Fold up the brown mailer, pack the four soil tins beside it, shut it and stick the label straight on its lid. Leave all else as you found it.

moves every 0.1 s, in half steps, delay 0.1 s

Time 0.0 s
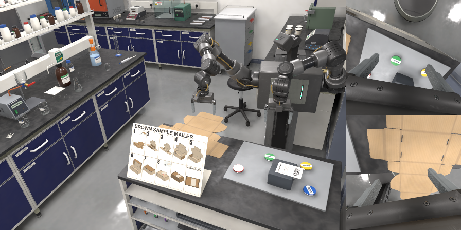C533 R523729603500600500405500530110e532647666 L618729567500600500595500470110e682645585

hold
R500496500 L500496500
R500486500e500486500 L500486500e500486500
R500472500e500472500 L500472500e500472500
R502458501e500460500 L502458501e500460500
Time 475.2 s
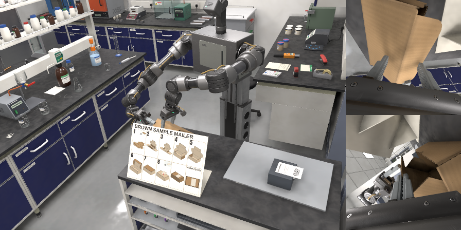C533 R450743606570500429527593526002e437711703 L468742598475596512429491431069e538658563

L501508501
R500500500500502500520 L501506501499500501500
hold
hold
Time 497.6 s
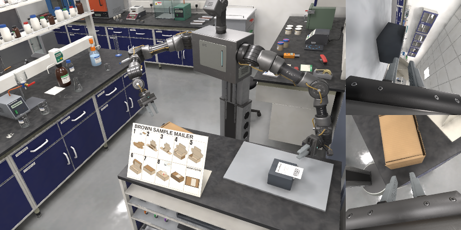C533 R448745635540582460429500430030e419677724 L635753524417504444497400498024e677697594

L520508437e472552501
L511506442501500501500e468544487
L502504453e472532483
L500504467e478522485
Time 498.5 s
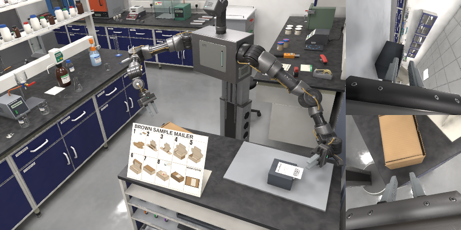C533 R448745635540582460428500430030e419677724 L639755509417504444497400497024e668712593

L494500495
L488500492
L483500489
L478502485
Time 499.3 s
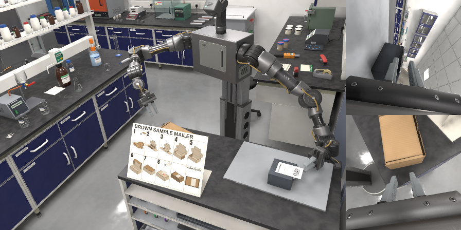C533 R448745635540582460428500430030e419677724 L633756505417504444497400498025e667711590

L481500488500500500500
L486500492
L491502495
hold
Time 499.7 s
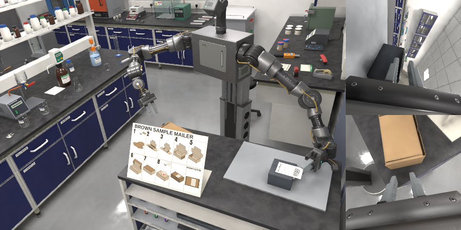C533 R448745635540582460429500430030e419677724 L629756502417504444497400498022e666710588

L499500499
hold
L500498500500500500493
hold
L500500500500500500493
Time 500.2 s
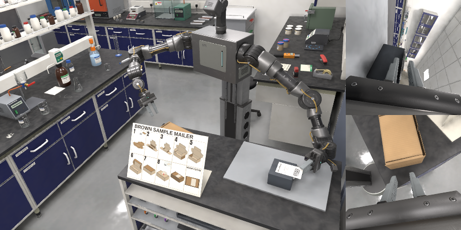C533 R448745635540582460428500430030e419677724 L629756502417504444497400498018e665710588

L499500501500500500494
L499500501500500500496
L500500500500500500497
L501500501500500500497
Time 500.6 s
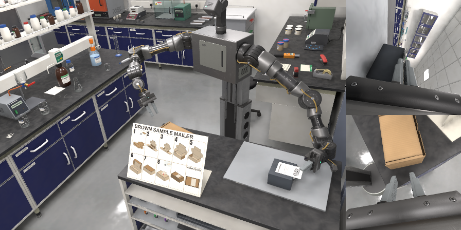C533 R448745635540582460428500430030e419677724 L629756502417504444497400498004e665710588

hold
hold
hold
hold
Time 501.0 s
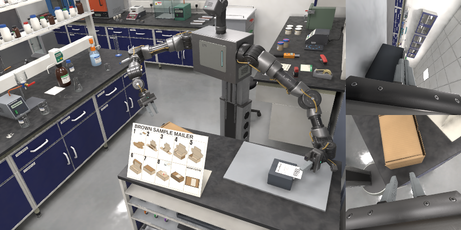C533 R448745636540582460428500430030e419677724 L629756502417503444498400498000e665711588

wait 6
L501504501498500496500
L501502501498500493500
L501502501497500489500
L501502501494500486500
L501502501492500485500
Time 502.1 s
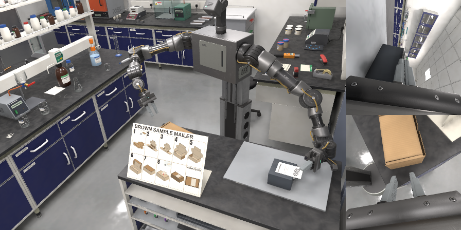C533 R448745636540582460429500430030e419677724 L629755502417505444494400500000e666708587

L501500501491500483500
L501500501492500482500
L500502500492500482500
L500502500492500482500
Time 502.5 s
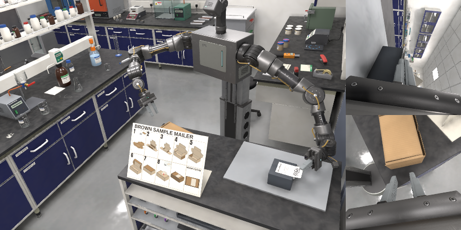C533 R448745636540582460429500430030e419677724 L628755502418510443484402506000e669702585

L500502500491500483500
L500502500491500483500
L499500501494500483500
L499498501495500485500
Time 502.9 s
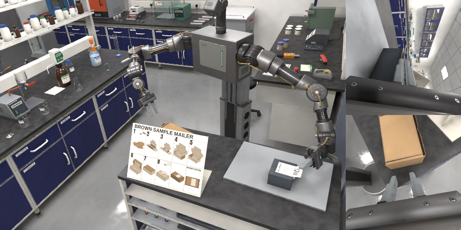C533 R448745636540582460429500430030e419677724 L628754502420514442474404513000e671696582

L499496501495500487500
L497494503
L497492503498502496500
L497490503
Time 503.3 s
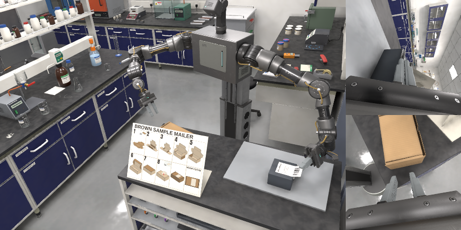C533 R448745635540582460428500430030e419677724 L628753502421519441466407516000e672690580

L496488502499500499500
L496488502499500499500
L496488502
L499490501
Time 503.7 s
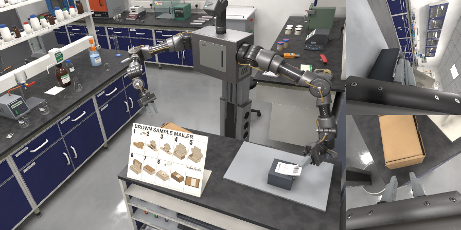C533 R448745635540582460428500430030e419677724 L627751502421519442465408517000e672686578

L499492501
hold
hold
hold
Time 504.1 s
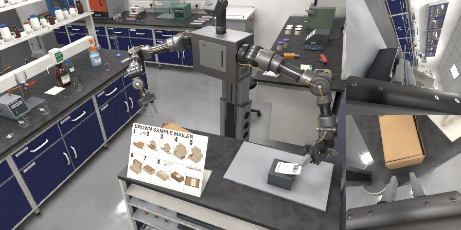C533 R448745635540582460428500430030e419677724 L627749503421519442465408517000e672684577

L500498500
L499496501
L499494501501500501500
L497492503502500504500
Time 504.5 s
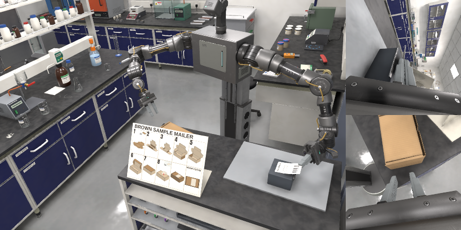C533 R448745635540582460429500430030e419677724 L627749503421519442465408517000e672684577

L497490503503500506500
L497488503503500506500
L497486500502500504500
L496486502503500506500
